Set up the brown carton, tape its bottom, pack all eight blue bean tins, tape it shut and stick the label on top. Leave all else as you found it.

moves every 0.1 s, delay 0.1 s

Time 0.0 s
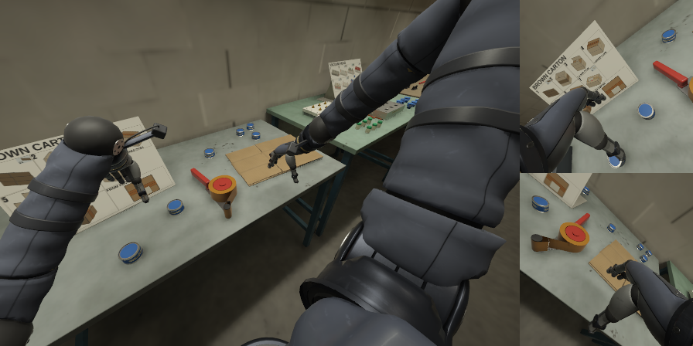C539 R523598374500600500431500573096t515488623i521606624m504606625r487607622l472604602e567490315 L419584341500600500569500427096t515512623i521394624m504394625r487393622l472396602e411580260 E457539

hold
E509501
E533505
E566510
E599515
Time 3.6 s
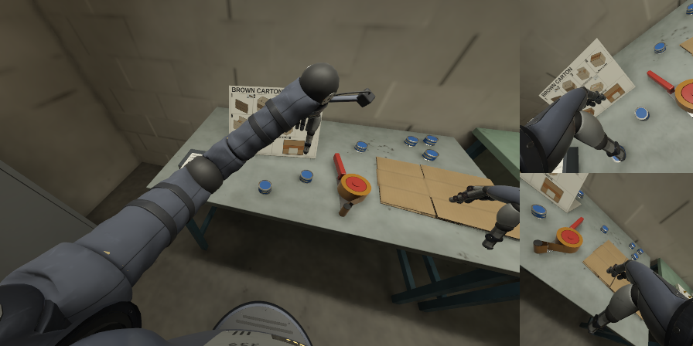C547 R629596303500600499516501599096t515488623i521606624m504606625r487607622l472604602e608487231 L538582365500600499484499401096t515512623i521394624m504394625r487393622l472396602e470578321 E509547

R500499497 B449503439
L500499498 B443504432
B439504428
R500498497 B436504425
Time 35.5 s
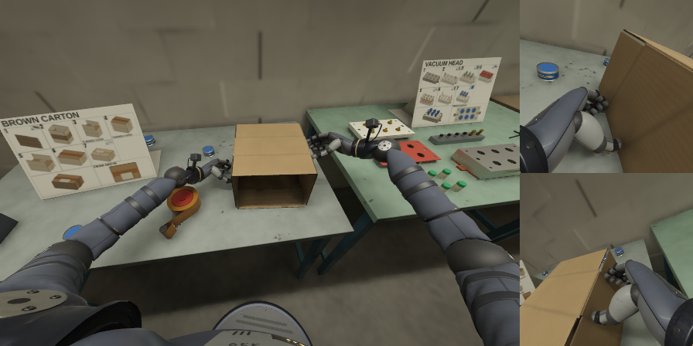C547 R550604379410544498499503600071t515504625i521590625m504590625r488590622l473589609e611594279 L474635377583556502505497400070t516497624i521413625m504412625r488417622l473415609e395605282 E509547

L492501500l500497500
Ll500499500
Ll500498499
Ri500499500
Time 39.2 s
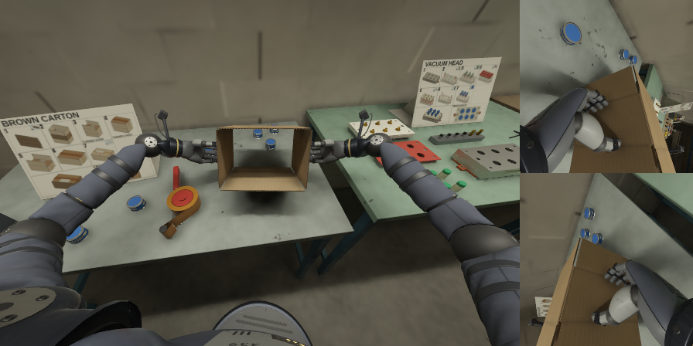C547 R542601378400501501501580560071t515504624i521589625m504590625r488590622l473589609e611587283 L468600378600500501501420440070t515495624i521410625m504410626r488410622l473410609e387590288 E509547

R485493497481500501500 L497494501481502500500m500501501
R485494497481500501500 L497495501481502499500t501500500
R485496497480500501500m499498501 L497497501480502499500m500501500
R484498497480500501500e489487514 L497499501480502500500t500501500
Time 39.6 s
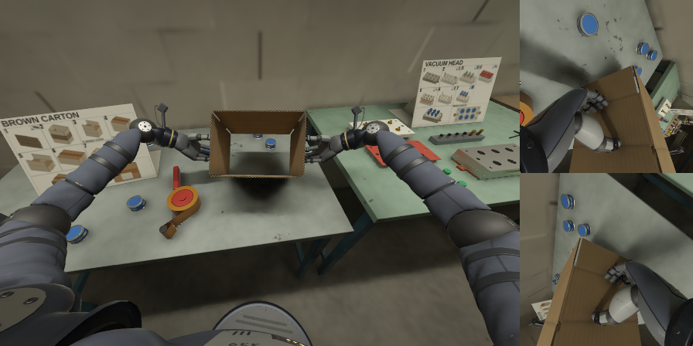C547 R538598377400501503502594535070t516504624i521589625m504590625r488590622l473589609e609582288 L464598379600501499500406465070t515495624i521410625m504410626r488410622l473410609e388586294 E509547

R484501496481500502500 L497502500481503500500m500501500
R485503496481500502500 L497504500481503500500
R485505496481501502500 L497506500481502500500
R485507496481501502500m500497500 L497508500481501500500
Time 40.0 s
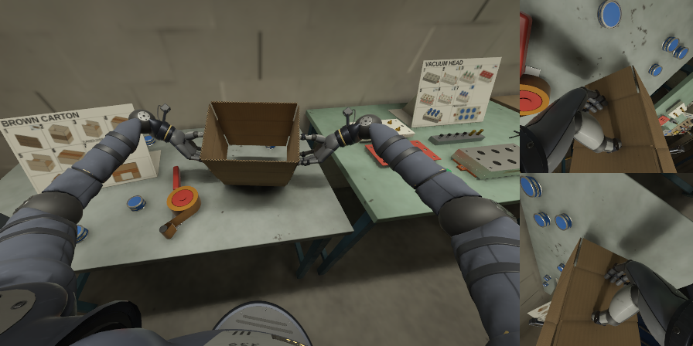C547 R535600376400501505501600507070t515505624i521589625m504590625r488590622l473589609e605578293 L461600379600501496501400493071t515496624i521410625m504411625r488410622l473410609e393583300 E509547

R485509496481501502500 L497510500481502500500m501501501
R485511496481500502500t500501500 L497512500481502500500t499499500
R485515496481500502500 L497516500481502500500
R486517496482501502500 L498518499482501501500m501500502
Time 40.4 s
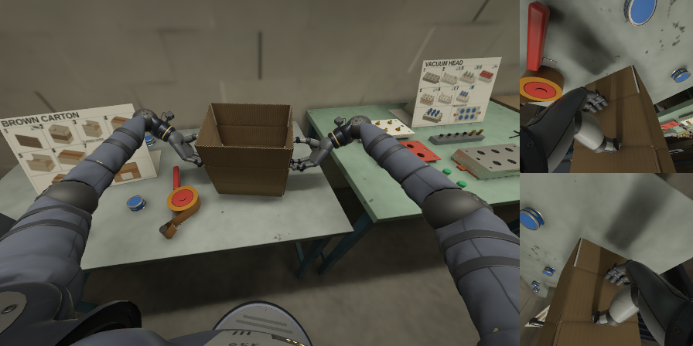C547 R531605375400501507499598479070t515504624i521589625m504589625r488590622l473589609e598577297 L457604379600501494502402521071t515496624i521410625m504411625r488410622l473410609e399582306 E509547

R489512497488501502500i500501500 L501512499488501500500
L504504499
Rm501498501 Lm500500501
Lt500499500
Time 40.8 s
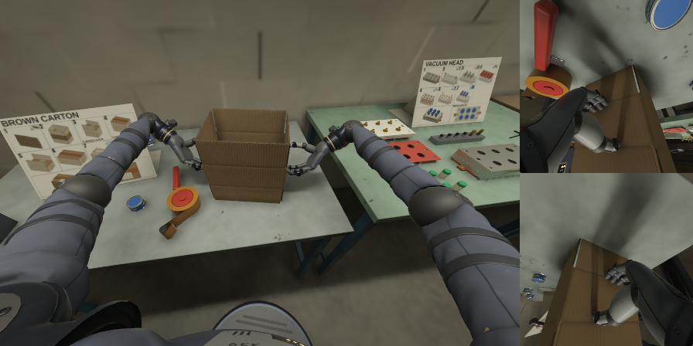C547 R529609374400501508498594466070t515504624i521589625m504589625r488590622l473589609e593578300 L455609379600501492503406535070t515496624i521410625m505411626r488410622l473410609e404581311 E509547

R493498499i499501500m500498502
R495498499t500501501 L504500500
R504496498501500501500i500499500 L499500500t500498500m499499501
R512495498t499500500i500499500m500499501 L493499501
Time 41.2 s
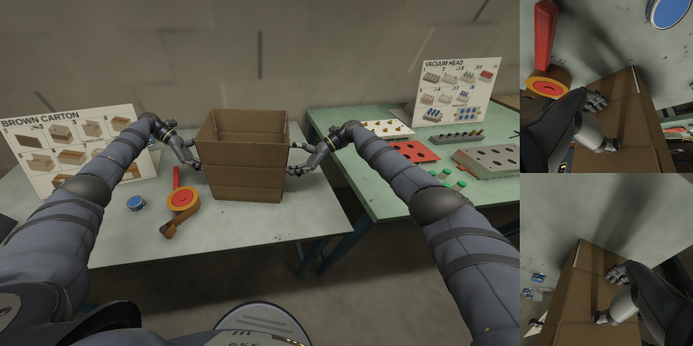C547 R529609374400501507498594466070t516505625i520590625m504589626r488590622l473590609e593579299 L455609379600500492503406534070t515496624i521410625m504411626r488410622l473410609e404581311 E509547

R511497499 L487500501t500499500
R504498499501500500500t500502499i500495500m500495499r500495500l500496500 L485500501505499500500t500501500m500500499
R501495499t500510500i500488500m500488499r500488500l500489500 L490500501524499498500
R502491497502500499500t500511500i500488500m500487499r500488500 L496500500543500497500e462512463
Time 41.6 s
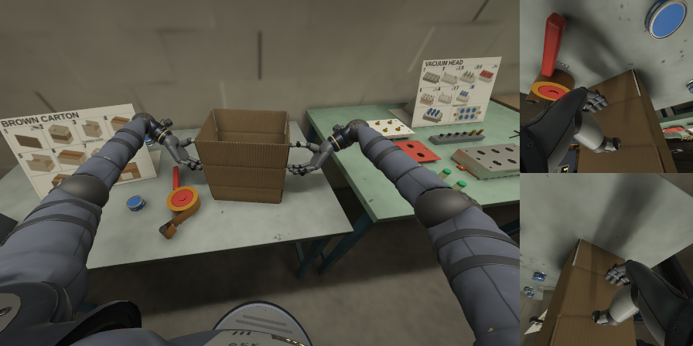C547 R532608373400501507498594467065t515506624i521586625m504585626r488587622l473586610e595578298 L450609380600500493502404528069t515495624i521410625m504411626r488410622l473410609e403581310 E509547

R503488496503500498500t500512500i500488500m500487500r500488500 L499500498552500496500e462514456
R503487496504499498500t500510500i500488500m500488500r500488500l500492499 L500499498554500496500
R504488497504499498500t500510500i500488500m500489500r500488500l500489500 L500499499554500496500
R503488497503500498500t500510500i500495500m500494500r500493500l500488500 L500499500555500496500
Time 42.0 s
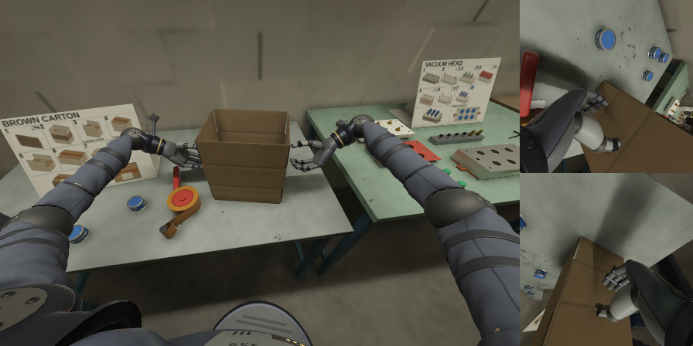C547 R534603372400503507501596471034t515520625i521570626m504568626r488571622l473574609e599577297 L450609380600500492496411454070t515495624i521410625m504410625r488410622l473410609e389587294 E509547

R503487496503500498500t500510500i500494500m500496500r500495500l500495500e511491497 L500500501555499495500
R502486496504500498500t501508498i500494499m500496499r500497500l500497500 L500500500555499495500
R502485496504499498500t500502500i500497500m500499500r500497500 L500501500554499496500
R502485496504499498500t500507498i500496499m500498499 L500502500552499496500
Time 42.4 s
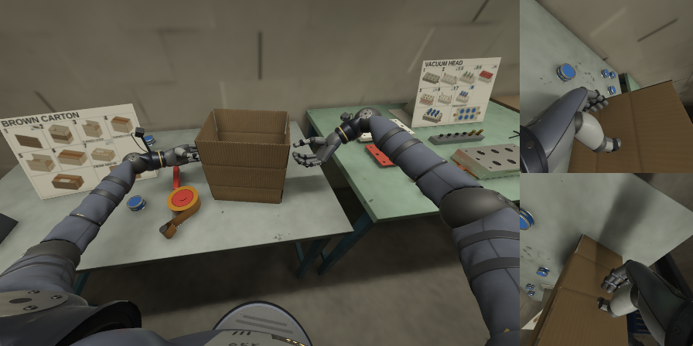C547 R535597370400506507504597476015t516532624i521562625m504562625r488564622l472566609e604574295 L450608380600500492492473404070t515495624i521410625m504410625r488410622l473410609e391602281 E509547

R502485496504500498500t499499501i500501500m500501500 L500502500553500495500
R502486496504500498500 L500500500552500495500t500503500i500498501m500497500r500497500l499496499
R502485496504499497500t500497501 L499490500539503500500t500511500i500489501m500489500r500490500l500492497
R502484496504499497500 L497479500522506507500t500516499i500484499m500484500r500484500l500488495e498485522
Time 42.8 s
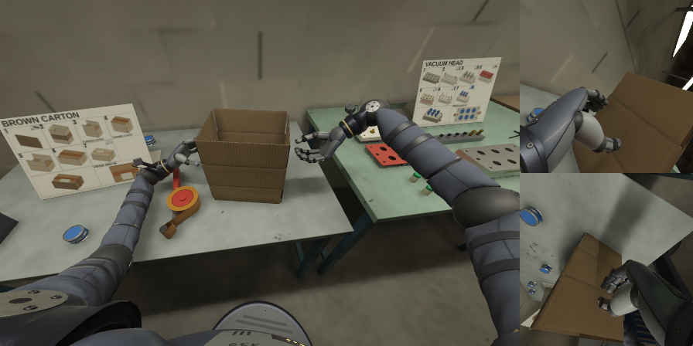C547 R535591368401509507507598482016t515532624i521562625m504562625r488563622l472565609e607571294 L450608380600501492493546411073t515497624i521409625m504409625r488408622l472408608e411617284 E509547

R501483495504500498500 L494471500514507511500i500488498l500489495
R501484494504500498500 L494471500511507512500
R502485495504499498500 L495471500511508512500
R502485496504499498500 L495471501511508512500
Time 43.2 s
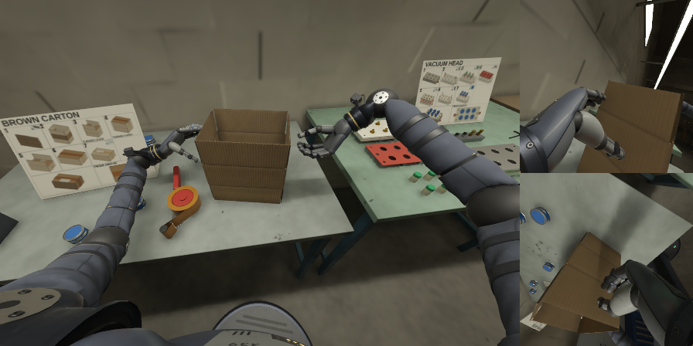C547 R536584366401512507511599488017t515531624i521562625m504562625r488563622l472565609e610568292 L448597380597519484475561425096t515511623i521394624m504394625r487394622l473397603e409609293 E509547

R502485496504500498500 L495471501511507512500
R502486496504500498500 L494471500512507511500
R501488496503499498500 L495471499512507511500
R501491497502499498500 L495471500511507512500
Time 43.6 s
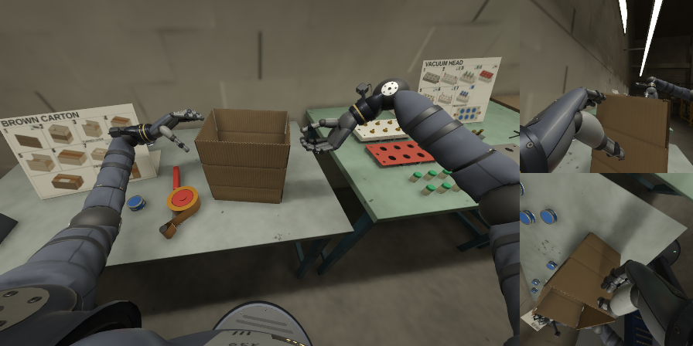C547 R537578365401515507514599494017t515531624i521562625m504562625r488563622l472565609e612565291 L445585380590539479457567440096t515512623i521394624m504394625r488394622l473397603e406599301 E509547

R501492498502500499500 L496473500511507512500
R501492498502500499500 L498473500511507511500
R501492498502500499500 L502475499511507511500
R501493497502500499500 L505476499512507512500
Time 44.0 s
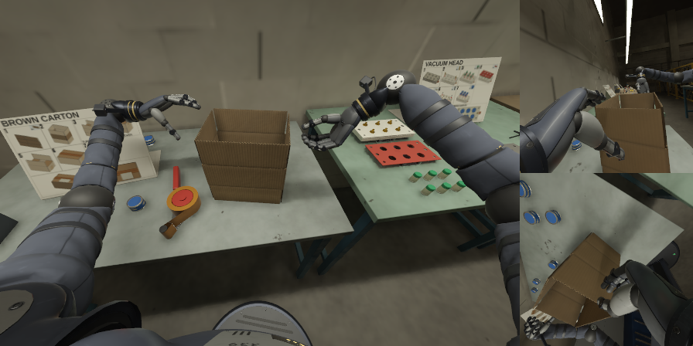C547 R537575364402517507516599497017t515531624i521562625m504562625r488563622l472565609e613563290 L444574379579557478439567457096t515512623i521394624m504394625r488394622l473397603e405587308 E509547

R501495498 L509478499512507512500
L513480499512507512500
L517482499511507511500
L520484500511507511500
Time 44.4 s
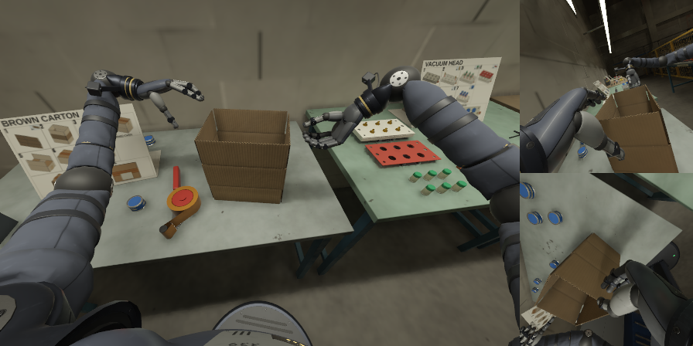C547 R538573363402517507517599499017t515531624i521562625m504562625r488563622l472565609e614562290 L447566379565574482424561476096t515512623i521394624m504394625r488394622l473397603e406578314 E509547

L523486500512507512500
L525486499512507512500e509483510
Re501496501 L526487499511507511500e510483509
L525488499511507511500
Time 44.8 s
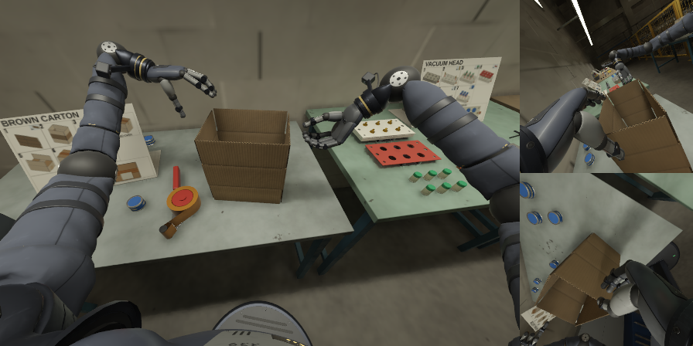C547 R537573363402517507517599498017t515531624i521562625m504562625r488563622l472565609e614562290 L457561379549586489413549494096t515512623i521394624m504394625r488394622l473397603e411570318 E509547

L522490499509506509500
L516493499507504507500
L508496499
R499500500 L502498500502501501500
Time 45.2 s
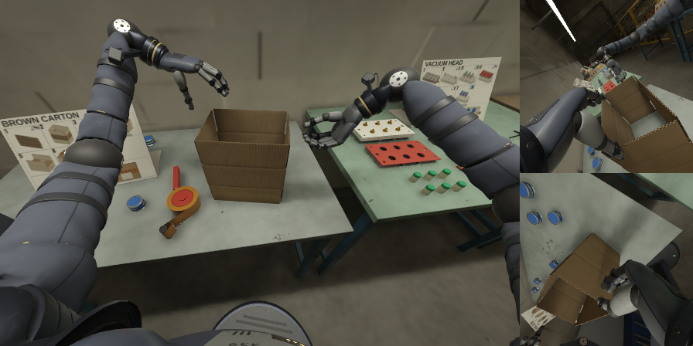C547 R537573363402517507517599498017t515531624i521562625m504562625r488563622l472565609e614561290 L465557379537593497408537506096t515512623i521394624m504394625r488394622l473397603e415565322 E509547

hold
L500500500
hold
hold
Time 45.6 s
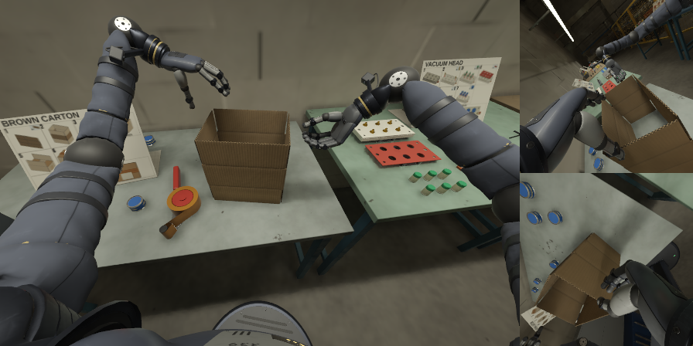C547 R537573363402517507517599498017t515531624i521562625m504562625r488563622l472565609e614561290 L465557379537593498407537507096t515512623i521394624m504394625r488394622l473397603e416565322 E509547

hold
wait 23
R497504500 L502510500
R492509500 L504522501
R487514501500501500500 L507534502499501500500
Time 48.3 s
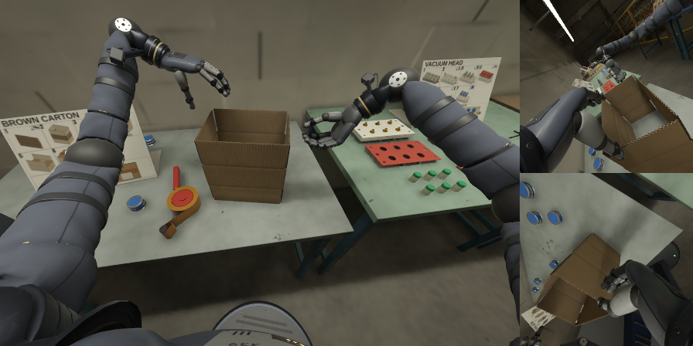C547 R537574363402517507517599499017t515531624i521562625m504562625r488563622l472565609e614561290 L465559379537593498408537507096t515512623i521394624m504394625r488394622l473397603e415566322 E509547

R482515502500501499500 L510537502
R478510502500501496500 L515525500
R475503501499500493500 L520509498
R474498501499500488500 L523502497
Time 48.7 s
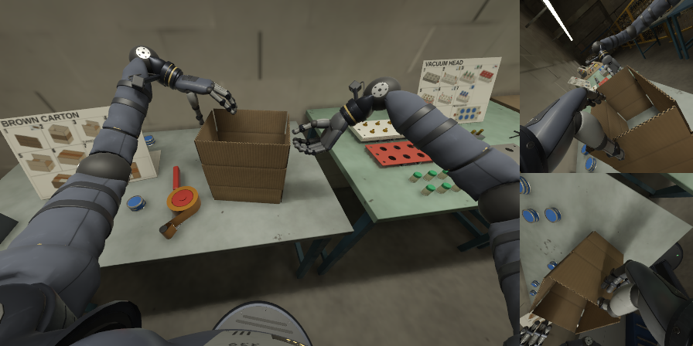C547 R530579364402519508519598498017t515531624i521562625m504562625r488563622l472565609e611563292 L470572380537593496408538507096t515512623i521394624m504394625r488394622l473397603e416574320 E509547

R474499502499500484500 L524504497
R475502502499500482500 L523507498
R476505502498500482500 L522510498t501495502
R476508502498500482500t499500500 L522515499500500501500t500493503
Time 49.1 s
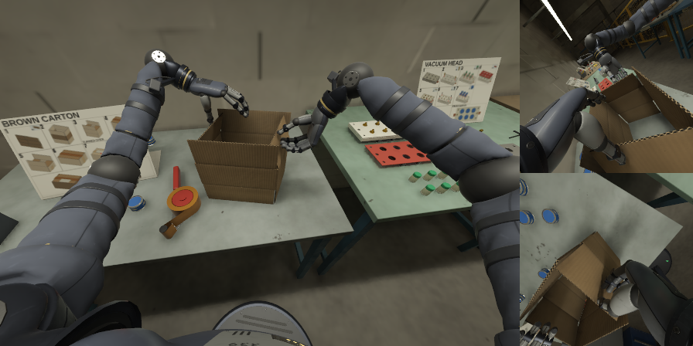C547 R520580365409540508540592497016t516532624i521562625m504562625r488563622l472565609e601556300 L479573379537593497407537508096t515518621i521394624m504394625r488394622l473397603e420576321 E509547

R477511502498500483500t499500500i501502501 L521518499501501504500t500491503
R480514501499500484500i501504502 L519521499501501507500t500489504
R483515501499500485500 L518522498501500510500t501487505
R486515501498500487500i500506502e472490508 L516524498501500513500t502486505
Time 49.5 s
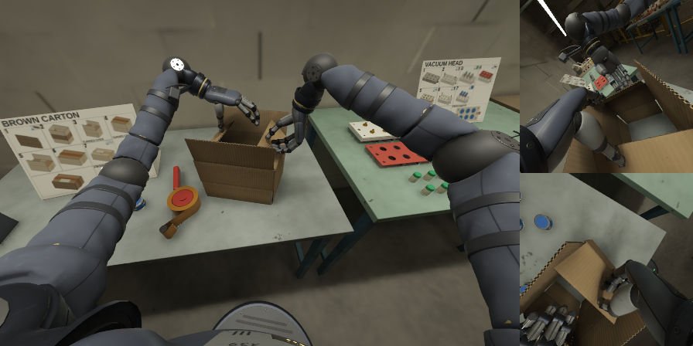C547 R512584366421561507561579495015t515531624i521558624m504562625r488563622l472565609e588549306 L487580378530595497405530509096t513519620i521394624m504394625r488394622l473397603e424579322 E509547

R489513501499500489500i500506502 L513524499501500514500t503487504e507496504
R492512501499500491500 L511524500501500516500t504488504
R494511501499500492500i501506502 L509523500501499516500
Ri501505501 L505519500501499510500t505490503
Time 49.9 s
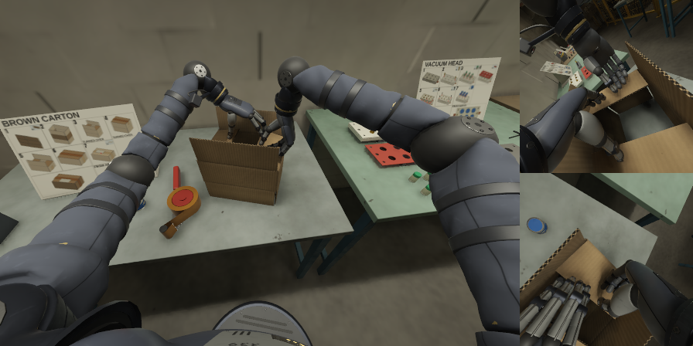C547 R508590366433574506574567494016t515531624i521561625m504562625r488563622l472565609e578545309 L492590378509600499401509509096t513512622i521394624m504394625r488394622l473397603e428577324 E509547

R498505501i501505501 L501513500500500503500
Ri500502500
Ri499498499 L499505500t503496501
Ri499497499 Lt503497501
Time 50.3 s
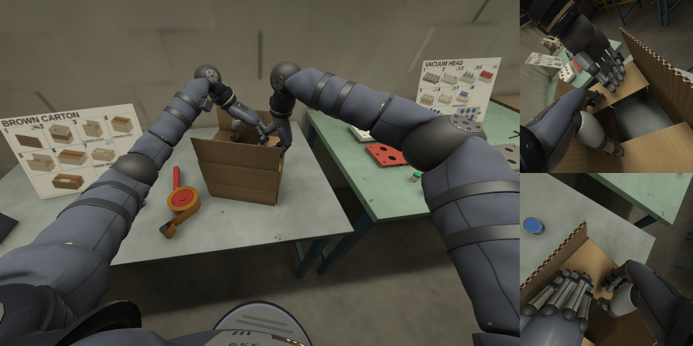C547 R507591366436577506576564493018t515531624i522566626m504562625r488563622l472565609e575545309 L493594378500600500400500509096t515508624i521394624m504393625r488394622l473397603e429577324 E509547

Ri500497499 Lt503498501
Lt502498501
Ri500499500 Lt502499500
Lt502500500m500501501
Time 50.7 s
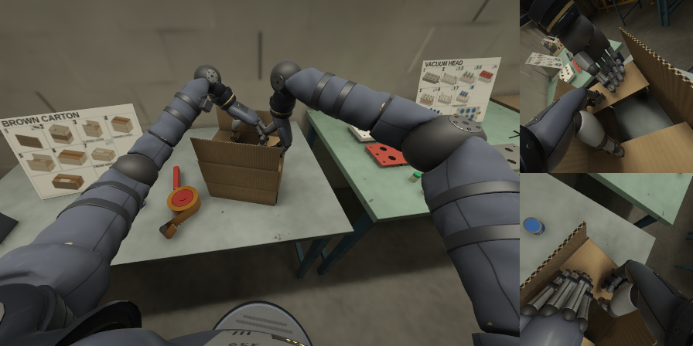C547 R507591366436577506576564493017t515531624i521563625m504562625r488563622l472565609e575545310 L492594378500600500400500509096t516508624i521394624m504393625r488394622l473397603e429577324 E509547

hold
R501495500 Lt502501500
R503484497 Lt502501500
R505471494 Lm500501500
